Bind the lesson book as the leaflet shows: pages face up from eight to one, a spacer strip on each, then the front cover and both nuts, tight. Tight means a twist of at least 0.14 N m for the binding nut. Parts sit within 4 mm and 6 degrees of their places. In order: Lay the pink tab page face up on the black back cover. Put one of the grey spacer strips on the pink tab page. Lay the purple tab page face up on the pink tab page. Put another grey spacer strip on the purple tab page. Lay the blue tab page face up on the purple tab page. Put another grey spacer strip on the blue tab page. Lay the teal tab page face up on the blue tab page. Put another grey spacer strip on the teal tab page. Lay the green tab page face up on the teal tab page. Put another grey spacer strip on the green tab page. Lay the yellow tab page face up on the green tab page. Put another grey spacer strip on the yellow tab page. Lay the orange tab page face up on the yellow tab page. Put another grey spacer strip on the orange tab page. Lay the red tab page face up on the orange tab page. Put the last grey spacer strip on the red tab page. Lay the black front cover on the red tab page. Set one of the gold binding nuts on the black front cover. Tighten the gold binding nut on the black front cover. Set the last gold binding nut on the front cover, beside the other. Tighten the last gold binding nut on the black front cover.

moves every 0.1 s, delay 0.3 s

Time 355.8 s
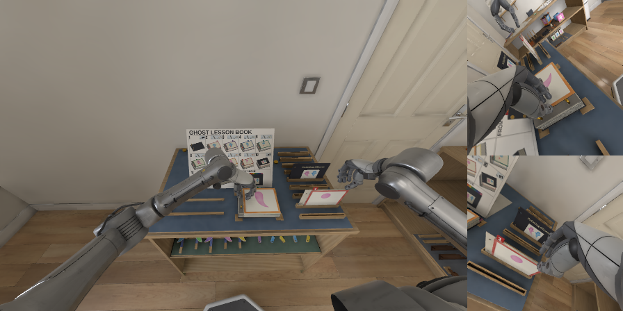C542 R610623346500600499497501600018t516533634i525568635m506568635r488569631e644596243 L511649349501600499400501499011t516463635i526436635m507436635r489456571e421614296 E488541

L499498499i500501500m500501500
L499495499t500503500i500498500m500498500
L498492498t499506500i500494500m500494500
L496488498t499509499i500491500m500491500
L496484499i500493500m500493500
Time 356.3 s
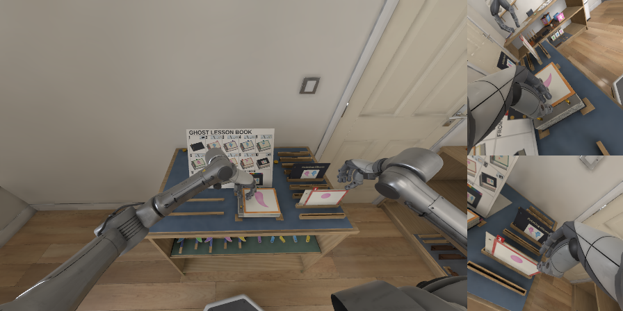C542 R609623346500600499497501600018t516533634i525568635m506568635r488569631e644596243 L511649349501600499400501499010t516463635i526436635m507436635r489456571e421614296 E488541

L497485499
L498489499t500502500
L498494499
hold
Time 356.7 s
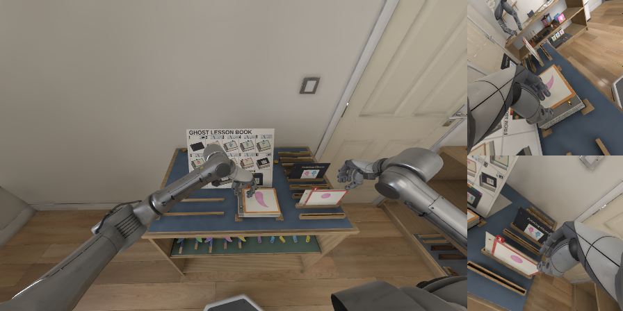C542 R610623346500600499497501600018t516533634i525568635m506568635r488569631e645596243 L510644349501600499400501498028t515471634i526427635m507427635r489456571e420613297 E488541

hold
hold
R499504499
R500510499
R500516499
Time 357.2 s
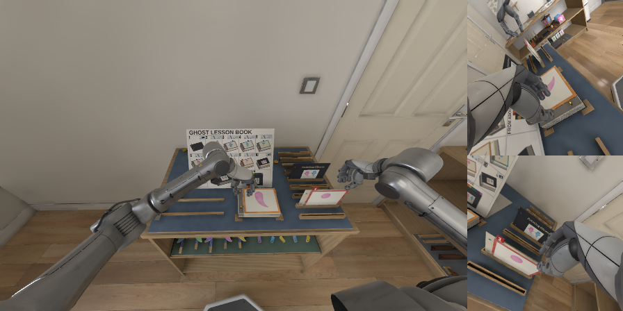C542 R610623346500600499497501600018t516533634i525568635m506568635r488569631e644596243 L509643349501600499400501499030t515473634i526427635m507427635r489456571e419612298 E488541

R500518499
R499518499
R499515498
R499513498
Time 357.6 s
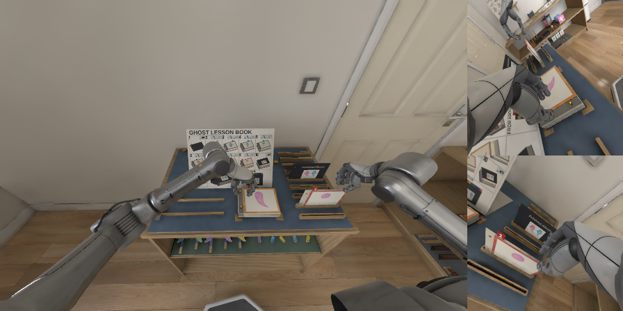C542 R610628347500600499497501600018t516533634i525568635m506568635r488569631e644598243 L509643349501600499400501499030t515473634i526427635m507427635r489456571e419612298 E488541

R500510498
R500507499
R499505499
hold
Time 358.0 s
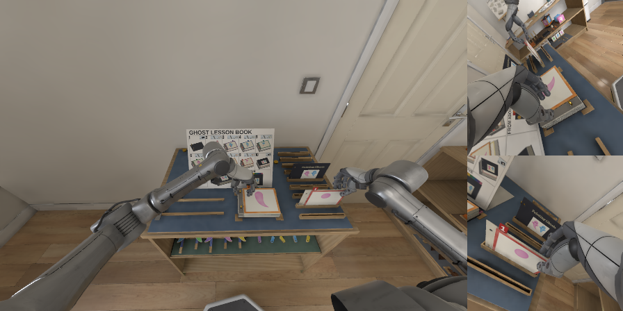C542 R610635346500600499497501600018t516533634i525568635m506568635r488569631e642601241 L509643349501600499400501499030t515473634i526427635m507427635r489456571e419612298 E488541

hold
hold
Rt501503500i500497500m500496500r500497500
R499499499t501505500i500495500m500495500r500495500
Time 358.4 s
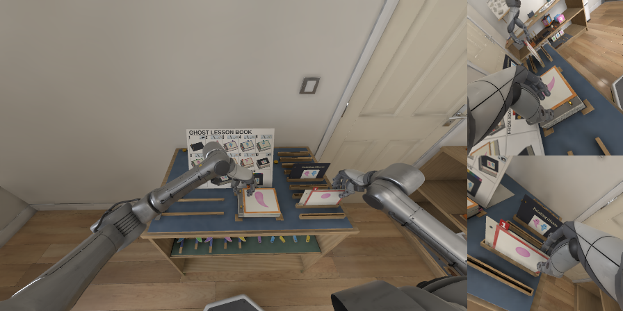C542 R610637346500600499497501600018t516533634i525568635m506568635r488569631e641603240 L509643349501600499400501499030t515473634i526427635m507427635r489456571e419612298 E488541

Ri500495500m500494500r500495500
Rt501504500i500495500m500494500r500495500
Rt501504500i500495500m500494500r500495500
Ri500495500m500494500r500495500
Ri500494499m500499499r500495500
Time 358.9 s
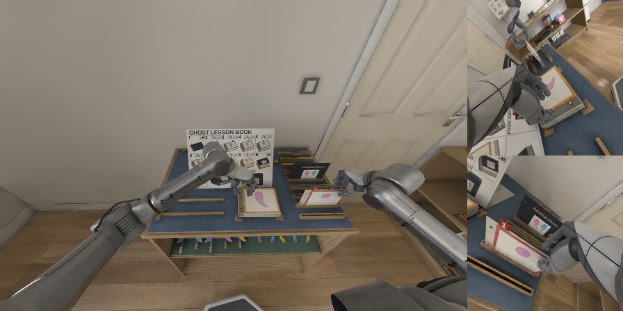C542 R610637346500600499497501600009t516537634i525563636m506563636r488564631e641603240 L509643349501600499400501499030t515473634i526427635m507427635r489456571e419612298 E488541

Rt501508497i499496498m500497498r500494500
Rt502519493i498492496m500495497
Rt503526489i498489495m500493497r501495498
Rt503525490i498489495r501494497
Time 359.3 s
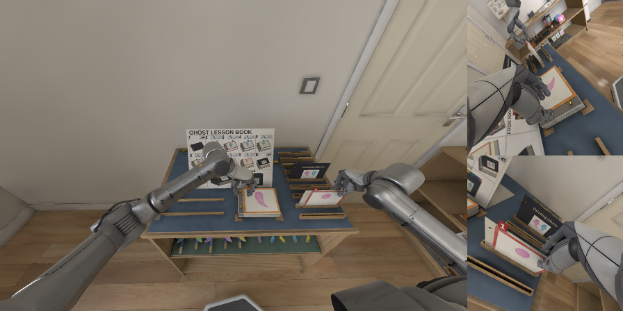C542 R610637346500600499497501600002t517539635i525557636m506558636r488557632e641603240 L509643349501600499400501499030t515473634i526427635m507427635r489456571e419612298 E488541

Rt503525490i498488495m499493497
Rt502524490
Rt502524490
Rt502525489i498489495
R499498499t502525489 Lt500503500i500496500m500496500
R499497499t502524489 L499499498502501501500
R499495499t502524490 L498498498503501501500
R500493498t502524490 L498497497504501502500
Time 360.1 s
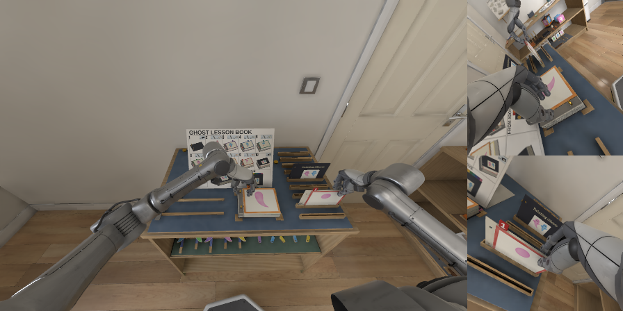C542 R610637346500600499497501600000t517541634i525557635m506557635r489557632e641603240 L509643349501600499400501499030t515473634i526426635m507426635r489456571e419612298 E488541

R499491498t502524490 L497497497505502502500
R499491499t502525490 L497496497507503503500
R499489499t502525490 L496495497509503503500
R499487498t502525490 L496495496510503503500
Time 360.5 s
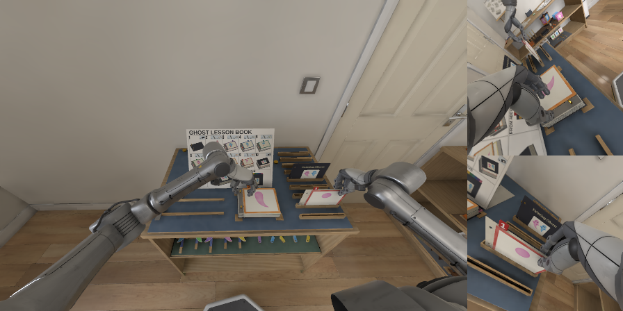C542 R610636346500600499497501600000t517541634i525557635m506557635r489556632e641602240 L509642349498600503400498500036t514475634i526423635m507423635r489456571e419612298 E488541

R499485498t502525490 L495495495511504504500
R499484498t502525490r500494497 L495495495512504505500
R499482499t502524490 L494494496513505506500
R500481499500501501500t502524490i497487495m500494497 L494494495514506506500
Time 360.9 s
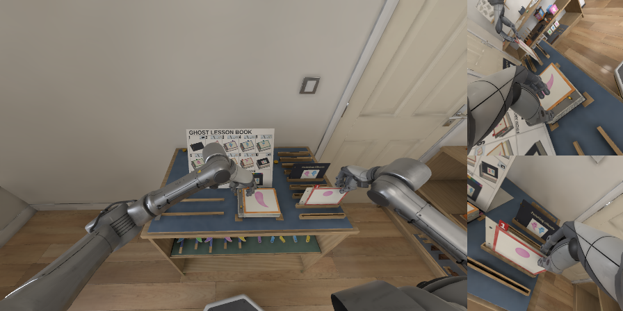C542 R610631346500600499497501600000t517541634i525557635m506557635r489556632e642600241 L507641349495599516400494504037t514475634i526423635m507423635r489456571e417611298 E488541

R500481499500500502500t502524490r500497498 L494494495515506507500
R500481499500500504500t502524490 L494494495515506507500
R500482499500500506500t502523490i498486494 L495494495515507508500
R501484499500500507500t502523490r500498499 L494494495515508508500
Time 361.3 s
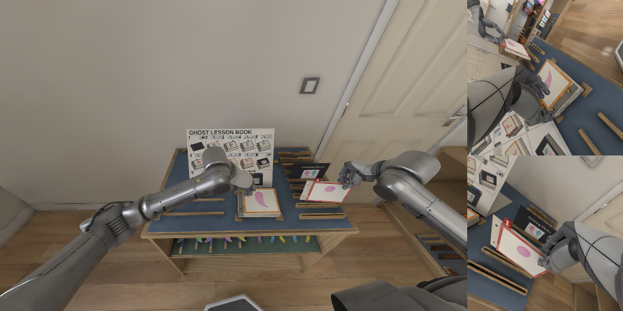C542 R610625346499600499498501600000t517542634i524559635m506557635r489554631e644597243 L505638348489593535402484509037t514475634i526423635m507423635r489456571e414610297 E488541

R501485499500500507500t502523490 L494494495515508508500
R501485499500500507500t502524490 L494495495515508508500
R500485499500500507500t502523490 L494495495514507509500
R500485499500500507500t502523490 L494495496514508509500
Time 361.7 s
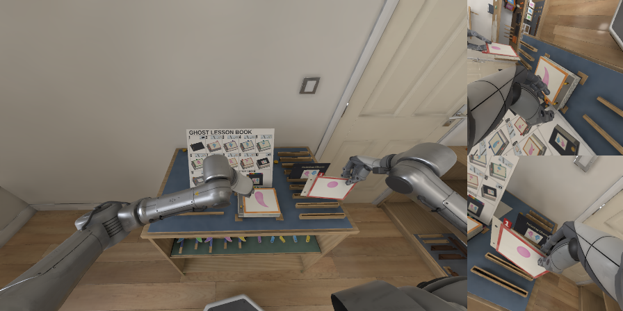C542 R610618346491600499497500600000t517542634i525558635m507557635r489555631e645595243 L503636348483582555405471514037t514475634i526423635m507423635r489456571e411609298 E488541

R501485499500500506500t502523490 L495495496514508509500
R501485499500500506500t502523490 L494495497514508509500
R501485499500500507500t502523490 L495495497514508509500
R500485498500500507500t502523490 L495496497514509509500
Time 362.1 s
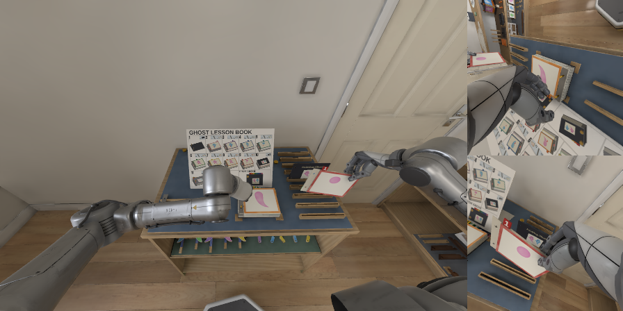C542 R610613346481598499497500600000t517542634i525558635m507557635r489555631e646594243 L500633347482566573412456517037t514475634i526423635m507423635r489456571e408607298 E488541

R500485498500500507500t502523490 L495496497513509509500
R500485499500500507500t502523490 L495496497513509509500
R500485499500500507500t502523490 L495496497513508510500
R500485499500500507500t502523490 L495497498513508510500
